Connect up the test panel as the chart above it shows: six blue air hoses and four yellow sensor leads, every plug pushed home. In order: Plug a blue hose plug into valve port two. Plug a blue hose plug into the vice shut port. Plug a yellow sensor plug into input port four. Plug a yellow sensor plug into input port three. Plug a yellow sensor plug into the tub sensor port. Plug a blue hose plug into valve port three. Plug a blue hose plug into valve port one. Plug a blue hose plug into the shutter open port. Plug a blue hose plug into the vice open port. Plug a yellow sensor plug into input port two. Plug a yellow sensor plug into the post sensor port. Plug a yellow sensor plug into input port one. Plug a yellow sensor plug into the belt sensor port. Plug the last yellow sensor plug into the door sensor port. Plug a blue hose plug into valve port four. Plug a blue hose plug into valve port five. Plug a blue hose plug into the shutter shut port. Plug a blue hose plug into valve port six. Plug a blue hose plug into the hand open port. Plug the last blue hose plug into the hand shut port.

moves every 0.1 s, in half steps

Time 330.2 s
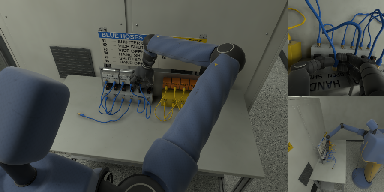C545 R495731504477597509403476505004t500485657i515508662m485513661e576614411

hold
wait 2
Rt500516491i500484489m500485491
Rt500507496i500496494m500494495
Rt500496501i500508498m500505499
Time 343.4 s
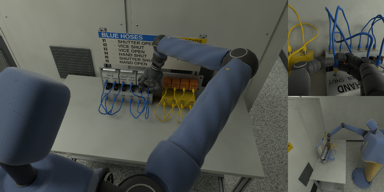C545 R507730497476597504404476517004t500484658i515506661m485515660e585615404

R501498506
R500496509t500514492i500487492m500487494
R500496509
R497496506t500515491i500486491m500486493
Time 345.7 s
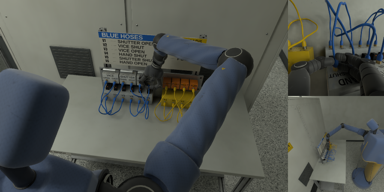C545 R508731502476597505404476517003t500484659i515506661m485514660e582616407

R496496497
R497496495
hold
R495494496
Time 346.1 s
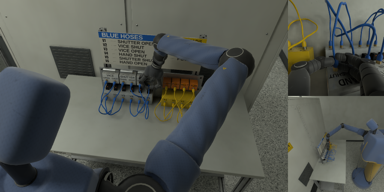C545 R508731502476597505404476517003t500485659i515505661m485515660e583616406

hold
Rm500484492
Rt500518489i500485490m500485492
Rt500511493i500493494m500491495
R496496497t500498498i500509498m500503498
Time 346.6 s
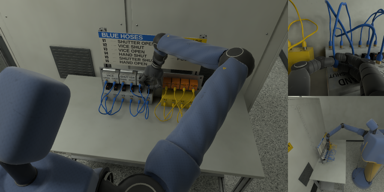C545 R508730501476597504404476517003t500484659i515506661m485515660e582615406

Rt500489501i500517499m500511500
Rt500487502i500514498m500512500
Rt500488501i500515499m500510501
Rt500495500i500508500m500504500
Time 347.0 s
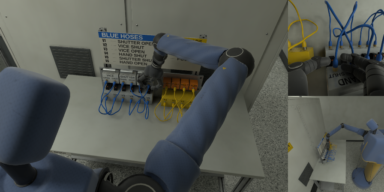C545 R508730501476597504404476517029t500472660i515522660m485525660e582615406

Rt500500499m500501500
hold
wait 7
R498496496
R497486495
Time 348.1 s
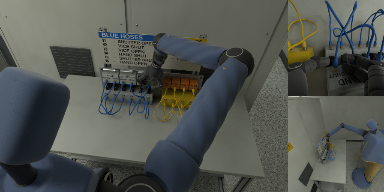C545 R508730501476597504404476517032t500472659i515526660m485527660e582615406

R496474493
R495460487e500478496
R493450474499500498500
R489446447499500494500
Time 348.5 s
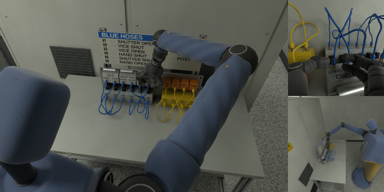C545 R508723499477597504404476517032t500472659i515526660m485527660e584610404

R486448419497498490500
R482444396497496486500e518454470
R479440382495496482500e512444471
R480440374496496480500e505444475
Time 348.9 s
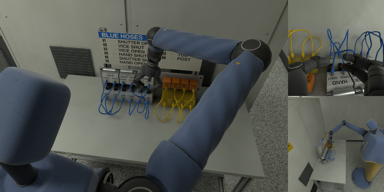C545 R505712478486599503402485516032t500472659i515527660m485527660e588600397

R479442377496496480500e499446478
R480448388495496482500e495452482
R484456407495498487500e491454484
R488468431495498491500e490454485
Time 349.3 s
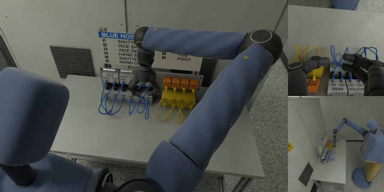C545 R502701455498600502401498514032t500472659i515527660m485527660e589589391

R492478456e488456486
R495488478e491472491
hold
hold
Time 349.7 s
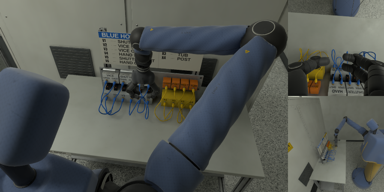C545 R501699449500600501401500513032t500472659i515527660m485527660e587582389

hold
hold
hold
R495496496
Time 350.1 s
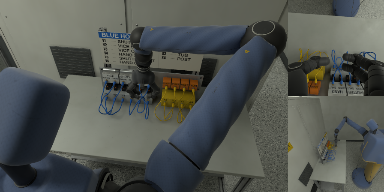C545 R501699449500600500401500513032t500472659i515527660m485527660e587582389

hold
R498496496
hold
hold
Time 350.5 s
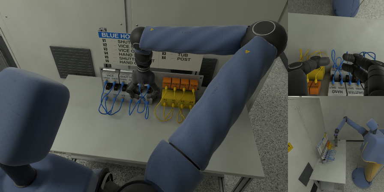C545 R501699449500600500401500513032t500472659i515527660m485527660e587582389

hold
hold
hold
hold
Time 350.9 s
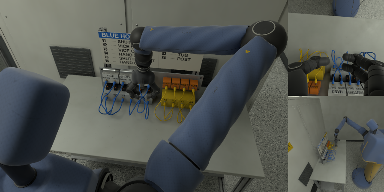C545 R501699449500600500401500513032t500472659i515527660m485527660e587582389

hold
hold
hold
hold
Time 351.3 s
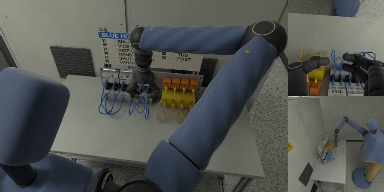C545 R501699449500600500401500513032t500472659i515527660m485527660e587582389

done
